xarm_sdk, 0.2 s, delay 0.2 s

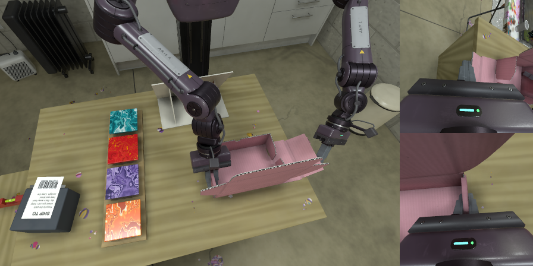R 714 -117 27, 52 -1 -86, -2 -100 1, 9. L 719 248 27, 55 -39 -74, 0 -88 47, 0. Base. Camera 888 -204 668, -49 12 -86, 22 97 1
right.set_servo_cartesian([714.0, -116.6, 26.6, 179.6, -31.1, -0.8])
right.set_gripper_position(71)
left.set_servo_cartesian([719.4, 247.9, 26.9, 147.2, -28.9, 17.5])
left.set_gripper_position(0)
base.move(0.0, 0.0, 0.0)

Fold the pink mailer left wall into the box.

right.set_servo_cartesian([715.2, -111.4, 23.0, 179.7, -33.1, -0.3])
right.set_gripper_position(0)
left.set_servo_cartesian([717.1, 207.3, 43.2, 136.8, -25.4, 21.6])
left.set_gripper_position(309)
base.move(0.0, 0.1, 0.0)
